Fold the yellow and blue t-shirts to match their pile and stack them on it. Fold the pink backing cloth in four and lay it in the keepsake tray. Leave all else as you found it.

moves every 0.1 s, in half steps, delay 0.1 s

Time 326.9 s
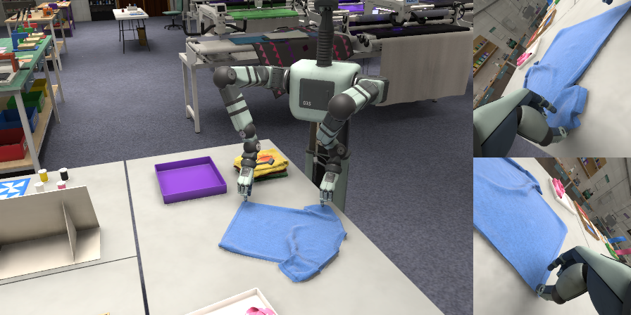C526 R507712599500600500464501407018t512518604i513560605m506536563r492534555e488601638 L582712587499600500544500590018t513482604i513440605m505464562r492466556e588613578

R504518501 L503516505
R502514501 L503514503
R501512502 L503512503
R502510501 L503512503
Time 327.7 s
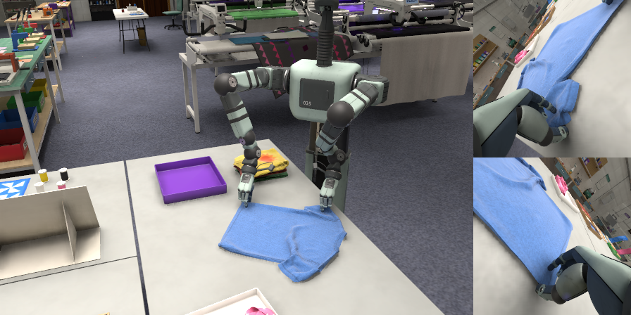C526 R507719599500600500464500407018t512518604i513560605m506536563r492534555e489607636 L582719587499600500544501590017t513482604i513441605m505464562r492466556e588619578

hold
Li500498500
hold
Li499497501
Ri499501500
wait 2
R501498498t500501500i500498500 L504502501t500499500i500500501
R501498496t501503500i501497500 L502502499t500498500i500502500
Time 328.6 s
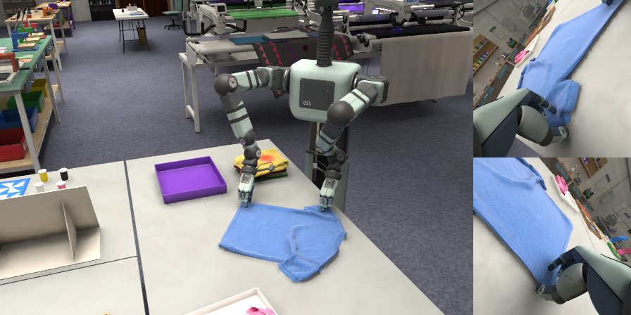C526 R507719599500600500464500407018t512518604i512561605m506536563r492534555e489607636 L582719587499600499544501590017t513482604i513440605m505464562r492466556e588619578

R499500496t501508499i501492499m500500498r500500498 Lt500493499i501507499m500500499r500500498
R501500496t501513497i502487497m500500497 L502502501t500498500i500502500m499500500r500501500
R501500498t501514497i502487496r500500497 L502502501t500496500i500503500
Ri501490497m500500497 Li500503501m500500501r500500501
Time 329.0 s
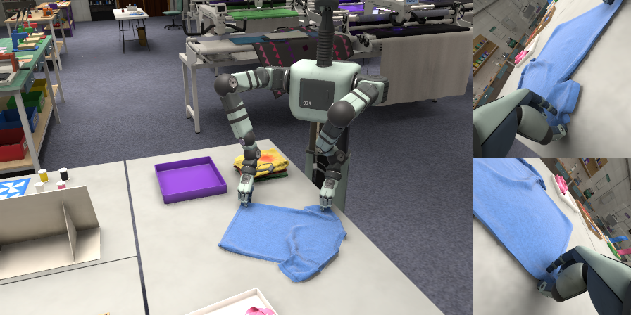C526 R507719598500600500464500407007t513525603i513553604m506536561r492534554e489607636 L582719586499600499544501590011t513478604i513444605m505464562r492466555e588619577

R501498498t500506499m500500497r500500498 L504504501t500497500
Rt500505499i500495499r500500498 L504504501t500497500i500502500
Rm500500497r500500498 Lt500495499i501505498m500500499r500500499
Rt501506498i501494498r500500498 L503504503t500490498i501510497m500500497r500500497
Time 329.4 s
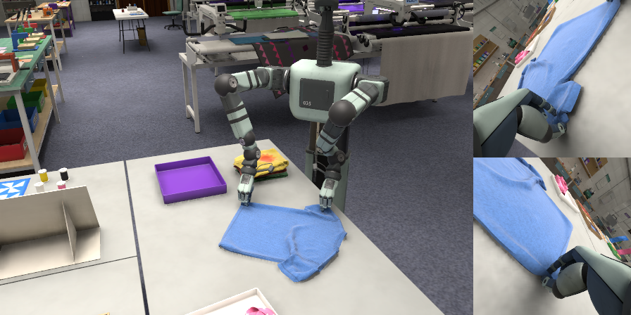C526 R506719598500600500464500407000t513533602i514546603m506537557r492534551e489607635 L582718586499600499544501590007t513475604i513447606m505464563r492466556e589618577

R502498499t501507498i501493498m500500497r500500498 Lt501487496i502513495
Rr500501498 Lm500500497
Ri501493498m500501498r500501498 Li501507497m500500497r500500498
Rt500508497i501492497 L501500502i501507498r500500498
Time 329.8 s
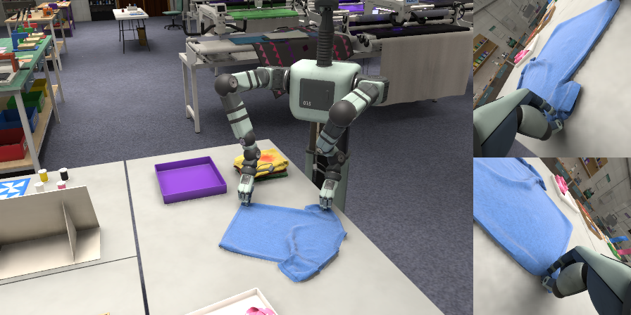C526 R506719597500600500464500407000t513533602i514546603m506537554r492534549e489607635 L582719586499600500544500590000t513468603i514455603m505464560r492466553e589618577

Rt501508497r500501499 Lm500500497r500500498
R500500500 Lt501492498i501508498r500500498
L502500501t501491497m500500497r500500498
Rr500501499 Li502508497r500500498
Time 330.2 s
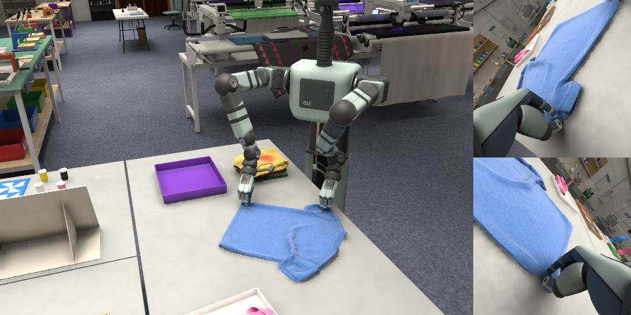C526 R506719597500600500464500407000t513533603i514545603m506538553r492535547e489607635 L582719586499600500544500590000t513469603i514456603m505463556r492466551e589618577

Lt501489497i502509497m500500498r500499498
Rt501509497 Lm500499498
Lr500499499
Lt501488496i501510496r500499499
hold
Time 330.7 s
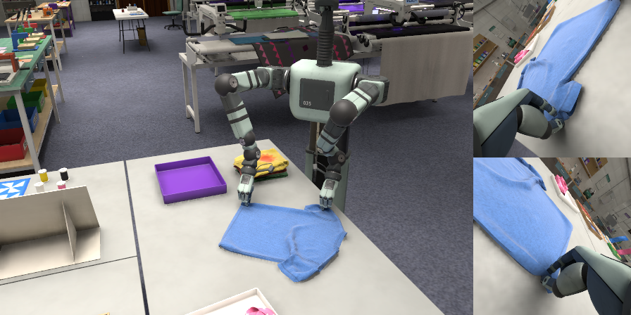C526 R506719597500600500464500407000t513533603i514546603m506538553r492536547e489607635 L582719585500600500544500590000t514469604i515456604m505462553r492465547e590617576

Lr500499499
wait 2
R500494500502500499500 L499486502502500499500
R501488498505500497500 L498472499505500497500
R501486498505500497500 L497466495505500497500
R501486498507500498500i502491497 L497466495505498497500
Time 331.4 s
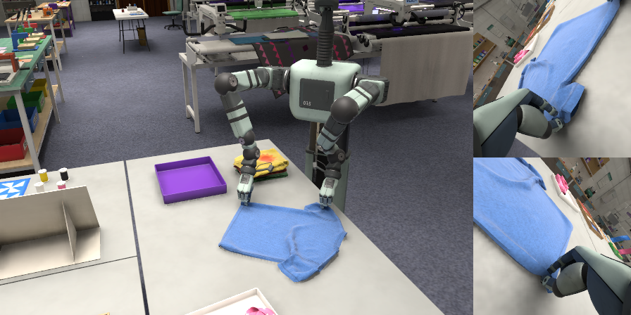C526 R506718597501600502464502407000t513533603i514546603m506538553r492536547e489605636 L582716585501600502544498590000t514469604i515456604m505462553r492464547e591613576

R501486496507500498500 L498468493506498500500
R501488496507500498500 L498470493506498500500
R501488496507500498500t500510497 L497472491505498497500
R501488498505500497500 L497474491505500497500
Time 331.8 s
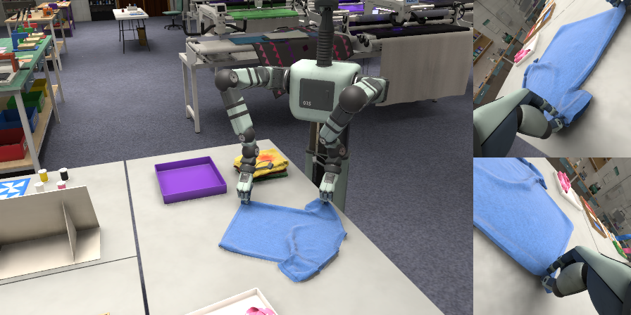C526 R506716596503600507464508407000t514532603i515545604m506538553r492536547e490602636 L581709583502600506543494590000t514469604i515456604m505462553r492464547e596603573

R499490498505500497500 L495474488505500497500
R499490496507500498500i501490496 L494472486505498497500
R498490493507500498500 L493474483504498499500
R499490491505500497500 L493476481504500499500
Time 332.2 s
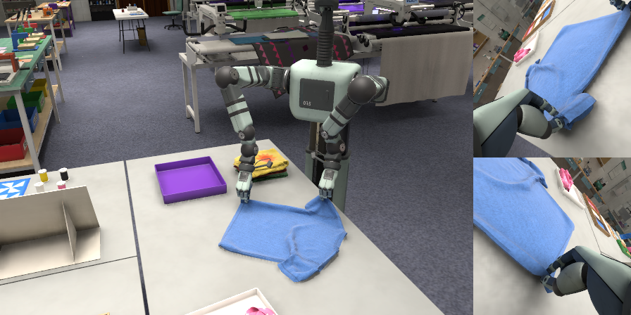C526 R506714595505599512464513408000t514533603i515545604m506538553r492536547e491600636 L580703580504599510542490590000t514469604i515456604m505462553r492464547e603595572

R499490491505500497500t501511496 L494476479505500497500e540476491
R498490493505500497500 L493480481505498497500e536486490
L497488489e520492496
hold
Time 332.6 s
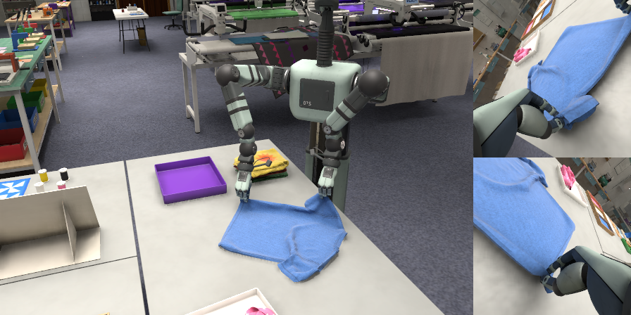C526 R505712593507598516464518408000t514533603i515545604m506538553r492536547e491598636 L578699576505599514541486590000t514469604i515456604m505462553r492464547e610590570

hold
R499498502
hold
hold
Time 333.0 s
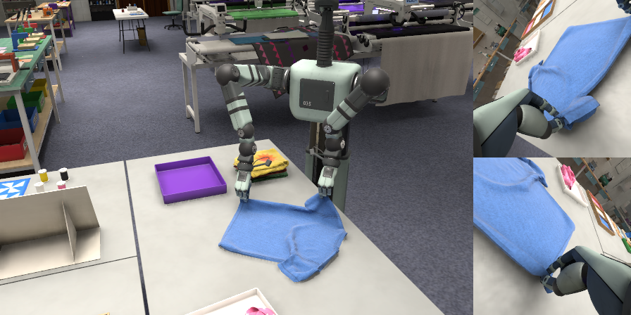C526 R505711593507598516464518408000t514533603i515545604m506538553r492536547e491597636 L578698575505599514541485590000t514469604i515456604m505462553r492464547e611589570

hold
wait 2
R501496498502500499500 L496492493502500499500
R498492493504500499500 L493484483504500499500
R499490491506500500500 L492482479504498499500
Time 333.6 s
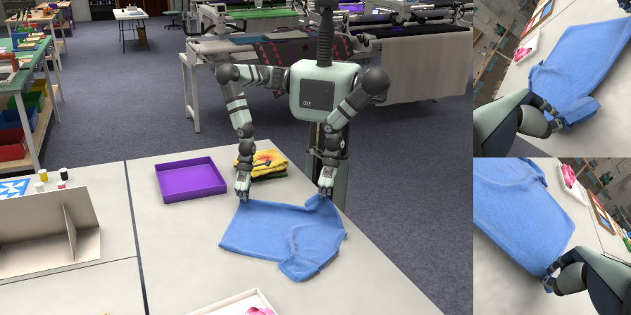C526 R505711593508598517465519408000t514533603i515545604m506538553r492536547e491597636 L577697574506599515541484590000t514469604i515456604m505462553r492464547e612589570

R499492491507500498500 L492484477505498497500
R498492493505500497500 L492488477
R496494493505500497500 L491488474504500499500
R497494491505500497500 L491490474505500497500
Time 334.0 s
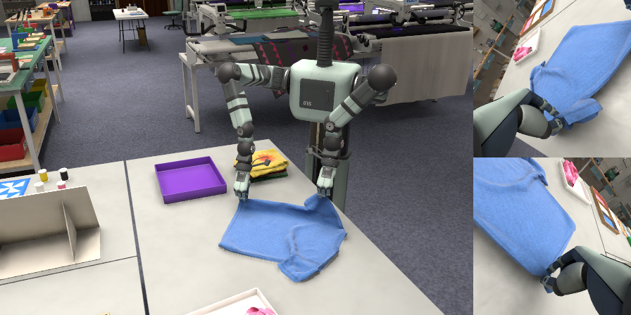C526 R504709591509597522465524409000t514533603i515545604m506538553r492536547e493596635 L575694569507598518540481590000t514469604i515456604m505462553r492464547e616586570

R499496491505500497500 L491492474505498497500
R497496491504500499500 L489494474
R497498491504500499500 L489494474502498499500
R497498491507500498500 L489498474505500497500
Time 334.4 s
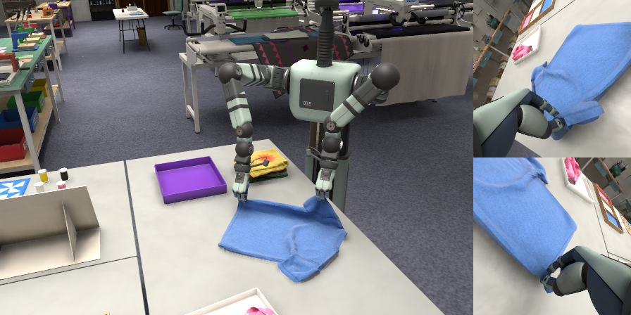C526 R503709588510596526465528410000t514533603i515545604m506538553r492536547e494596634 L573693562508597521539477589000t514469604i515456604m505462553r492464547e618585570

R497498491507500498500 L488500471505500497500
R497500489507500498500 L487502469505498497500
R497500489507500498500 L487504467505498497500
R495500488507500496500 L487506467505498497500
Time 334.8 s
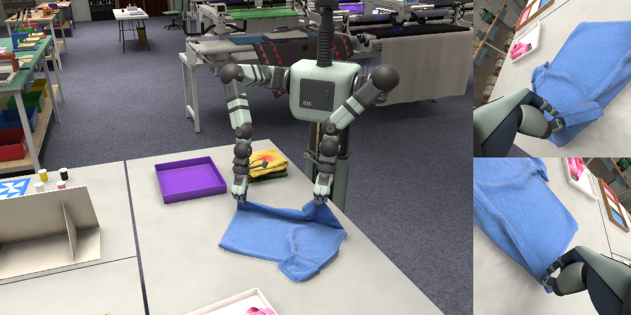C526 R502709586512594531466533412000t513533603i515545604m506538553r492536547e495597633 L570693555510596526537473589000t514469604i515456604m505462553r492464547e618586569

R495500488506500495500 L487508469505498497500
R495500490505500497500 L486508471507500498500
R496500493507500498500 L488508471505500497500
R498502493507500498500 L493510475504498499500
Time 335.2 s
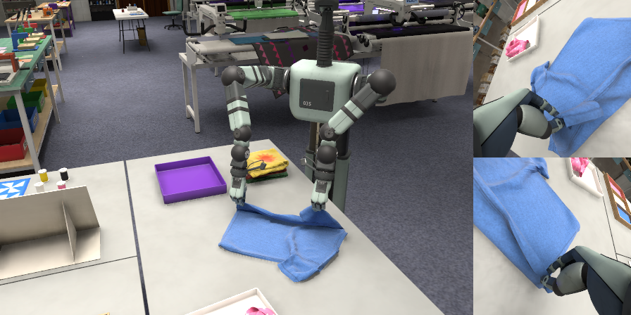C526 R501709583514592535467538414000t513533603i515545604m506538553r492536547e497598631 L567695548512595530536467587000t514469604i515456604m505462553r492464547e616590569

R498504493505500497500 L494510479504498499500
R498504493505500497500 L494514479505500497500
R498504493504500499500 L491516481503500497500
R497506495506500500500 L491520483503498497500
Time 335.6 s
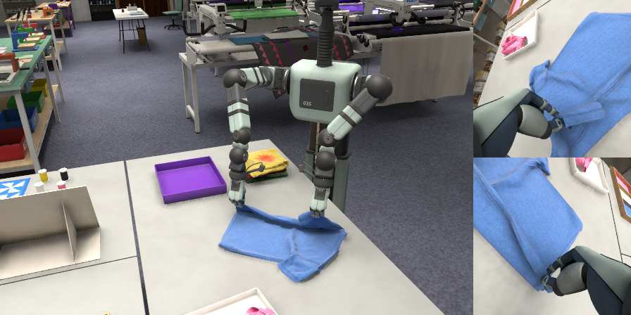C526 R501710581516590539467543416000t513533603i515545604m506538553r492536547e498601629 L565698543513593534535464587000t514469604i515456604m505462553r492464547e613594568

R497506495507500498500 L493522483504498499500
R497506495505500497500 L494524486504500499500
R499508498505500497500 L495522488505500497500
R499508498505500497500 L497524491505498497500
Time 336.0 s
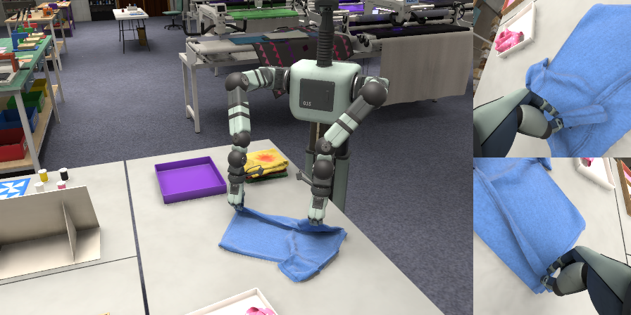C526 R500712580517588544468547418000t513533603i515545604m506538553r492536547e500603627 L563703539514592537533460585000t514469604i515456604m505462553r492464547e609599568

R499508498507500498500 L498526493505498497500
R500508500507500498500 L498526493
R500508500505500497500 L498528493503498497500
R500508500505500497500 L499530496505498497500
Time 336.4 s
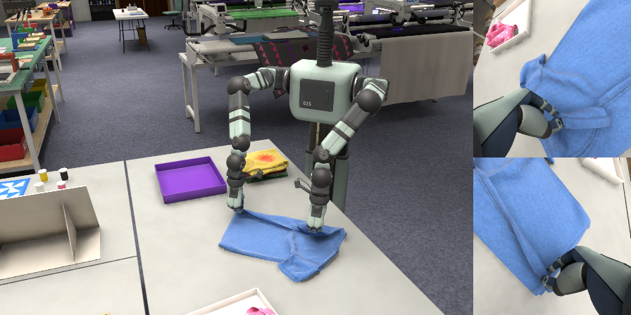C526 R500714579519586548469551420000t513533603i515545604m506538553r492536547e502607626 L563709537516590541532456584000t514469604i515456604m505462553r492464547e606606568

R502510501507500498500 L499528498505500497500
L500518500502500499500
hold
hold
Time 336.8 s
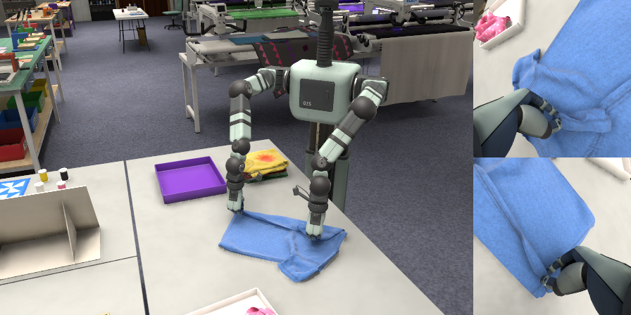C526 R500716579520584551470555422000t513533603i515545604m506538553r492536547e503610624 L562715536517588544530453583000t514469604i515456604m505462553r492464547e603612568

hold
hold
R499500502
hold
R500500500
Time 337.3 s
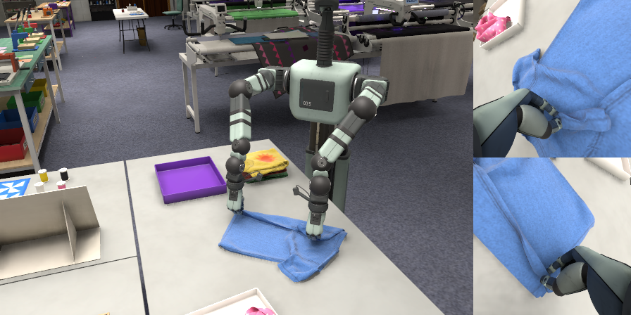C526 R500715579520584551470555422000t513533603i515545604m506538553r492536547e503610624 L562714536517588543530453583000t514469604i515456604m505462553r492464547e603612568

R499500498 L503500503
R497500495 L503500505
R497500495 L503500505
R497500495 L503500503
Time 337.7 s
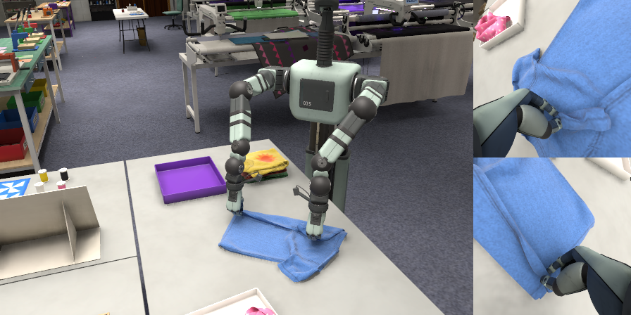C526 R499716578520584551470555422000t513533603i515545604m506538553r492536547e504611624 L562715536517588543530453583000t514469604i515456604m505462553r492464547e603612568

R499500496 L503500503
L503500505
R500498500 L501500504
hold
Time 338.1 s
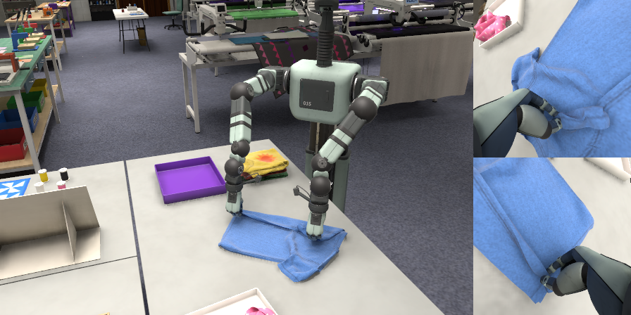C526 R499716577520584551470555422000t513533603i515545604m506538553r492536547e504612623 L563715537517588543530453583000t514469604i515456604m505462553r492464547e603612568

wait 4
R501498504
hold
hold
hold
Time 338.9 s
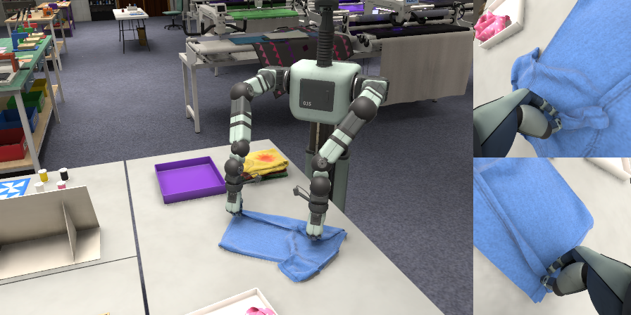C526 R498716577520584551470555422000t513533603i515545604m506538553r492536547e504612623 L563715537517588543530453583000t514469604i515456604m505462553r492464547e603612568

Rt501510497i501491497r500500501 Lt500489496i500509496m500500501r500500501
R500498500t500504499i500497499m500499504r500499504 L502500501t500494498i499503499m500501504r500501504
R499498498t499494501i498507501m499500505r500497506 L500500500t500503500i499493501m500501507r500502506
R499500498t499496501i498505501m499498507r500499506 L498500499i499494501m500501505r500501505
R499498496t499492501i498509501m500500505r500499505 L497500497t500507501i499490501r500501505
R499498496t500497500i499503500m500500504 L497500497t500503501i499496501m500500502
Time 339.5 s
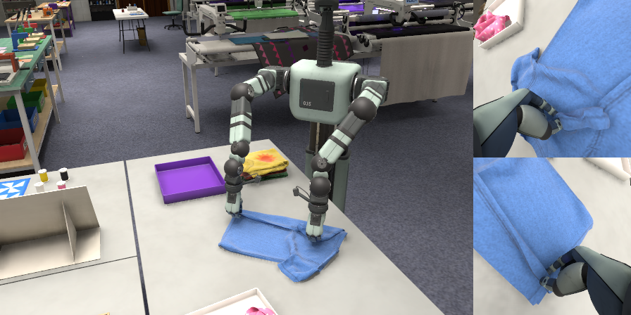C526 R498716576520584551469555422001t513530604i513549605m505537558r492534552e505613623 L562716536517588543530453583000t513470604i514452605m505464559r492466552e603613569

R498498493496500501500t500495500i499504500 L495498494498500501500t499505500i499495500
R497498491493500502500t500499500i500501500 L492498493493500504500t500501500i500499500m500500502
R495496490493500504500t500496500i500504500 L488498490491500503500t500504500i500496500m500500502
R493498488491500503500t500499500i500501500 L485498487493500504500t500501500i500499500
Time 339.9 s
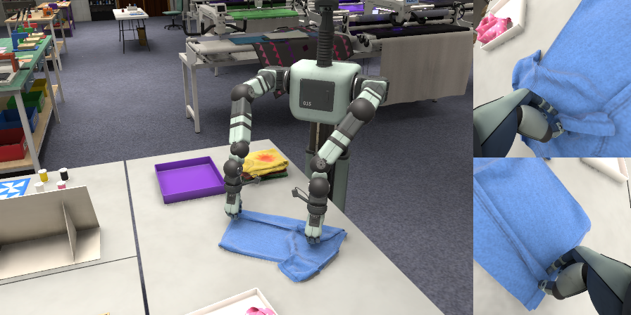C526 R497716574520585549469553421008t512525605i513554605m505537562r492534555e505614623 L561716535516590541531456584008t512475604i513446605m506464561r492466555e602614569

R491498483491500503500t500496500i500504500 L484500485493500504500t500504500i500496500
R491498481491500503500t501499500i500501500 L484498483491500503500t500501500i500499500
R493500481491500503500t501495500i500505500 L485496481490500505500t500504500i500496500
R495500482490500505500t500496500 L486496483490500505500t500504500i500496500
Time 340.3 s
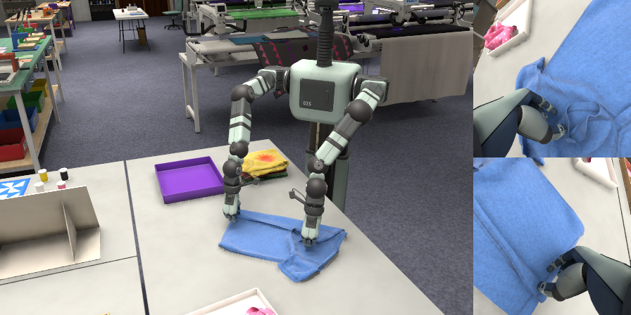C526 R495716569517589543468546417012t512522605i513557605m505537562r492534555e505615623 L557716531514592536532462587012t512478604i513443605m506464562r492466555e600615570

R497494482488500507500 L488492486490504505500
R498484480484500505500 L487488488486510506500
R498474480481500507500 L490478486483514507500
R497468482481500507500 L490468486484514510500
